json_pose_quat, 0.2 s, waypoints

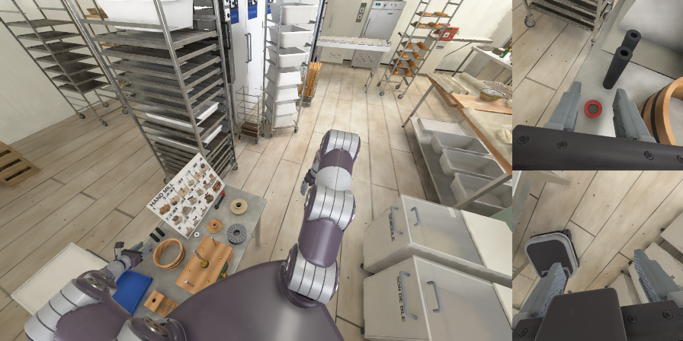R 398 -503 257, 0 0 -100, 0 -100 0, 94. L 535 376 52, 67 -41 -62, -51 -86 0, 44. Base. Camera 17 -31 971, 63 -27 -73, -39 -92 0
{"right": {"position": [0.398, -0.503, 0.257], "rotation": [0.000, -1.000, 0.000, 0.001], "gripper": 0.094}, "left": {"position": [0.535, 0.376, 0.052], "rotation": [0.117, 0.867, -0.240, 0.422], "gripper": 0.044}, "base": [0.000, 0.000, 0.000]}

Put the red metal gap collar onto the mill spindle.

{"left": {"position": [0.537, 0.376, 0.051], "rotation": [0.114, 0.867, -0.239, 0.422]}}
